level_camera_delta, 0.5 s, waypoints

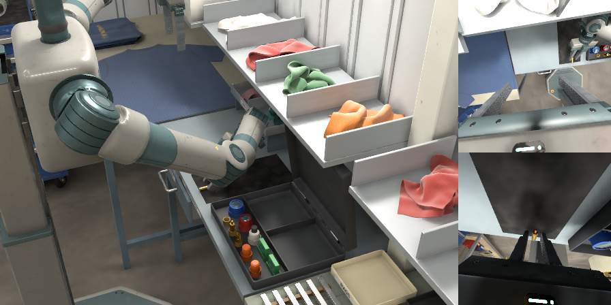R -89 1167 1470, -58 79 -22, 35 0 -94, 32. L -193 775 1737, 0 100 0, 35 0 -94, 128. Base. Camera 1191, -1 58 82, 100 2 0

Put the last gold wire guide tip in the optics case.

R500503500500500500500 L500500500500500500500 B500500500
